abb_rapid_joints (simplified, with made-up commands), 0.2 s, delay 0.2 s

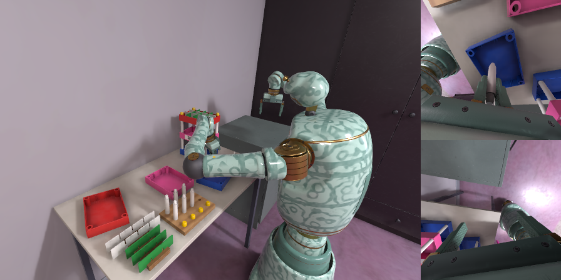R joints 145 77 -105 116 -124 140 -123, 398 -384 302, 0 0 -100, -94 -34 0, 110. L joints 90 33 -73 100 -121 111 94, 491 90 147, -14 -26 -96, 90 -44 -1, 17. Torso joints 230. Base. Camera -13 863 679, 52 -75 -42, -81 -58 4
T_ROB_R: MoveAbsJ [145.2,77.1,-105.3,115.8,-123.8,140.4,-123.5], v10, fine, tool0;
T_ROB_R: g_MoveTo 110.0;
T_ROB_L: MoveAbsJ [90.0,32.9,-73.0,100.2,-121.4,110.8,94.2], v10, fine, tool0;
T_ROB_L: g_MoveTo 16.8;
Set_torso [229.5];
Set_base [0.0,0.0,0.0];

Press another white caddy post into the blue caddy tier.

T_ROB_L: MoveAbsJ [87.8,24.9,-71.0,94.5,-128.1,107.9,114.1], v200, fine, tool0;
T_ROB_L: g_MoveTo 0.0;
